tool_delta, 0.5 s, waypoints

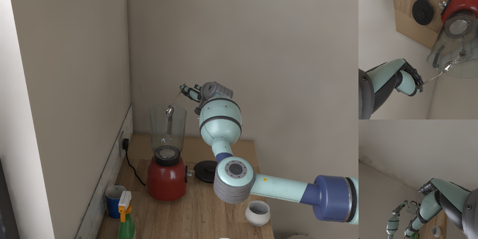R 828 478 1017, -97 -8 -24, -25 8 97, 96, tips 15 -12 123, 21 106 124, 4 106 125, -13 107 122. L 33 535 1212, -75 -6 66, -45 -67 -58, 0, tips 15 -41 124, 23 -53 125, 6 -52 125, -10 -43 56. Camera 1876, 1 48 88, 100 -3 0

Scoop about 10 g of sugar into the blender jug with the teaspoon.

R499500500t500500500 L508522504496505463500t500486495i498508497m499507497r500500500
